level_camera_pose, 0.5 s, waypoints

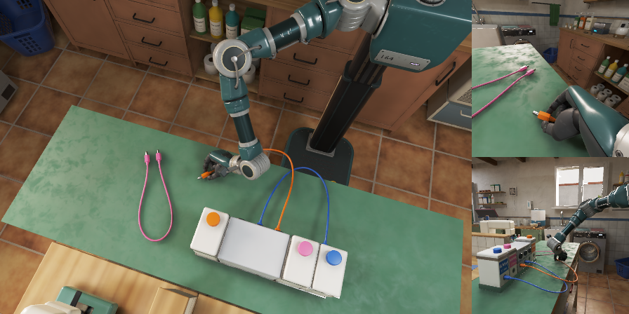R -96 1050 384, -48 83 -27, -49 0 87, 7, tips 16 31 124, 15 62 126, 6 44 74, -10 40 66, -21 39 60. Base. Camera 1945, 0 92 39, 100 0 0
R476763346452583473451500587007t500500500i500500500m500500500r500500500l500500500 B500500500

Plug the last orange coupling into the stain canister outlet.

R476755344452584473450500587000t502527489i505472488m500500496r500500496l501500497
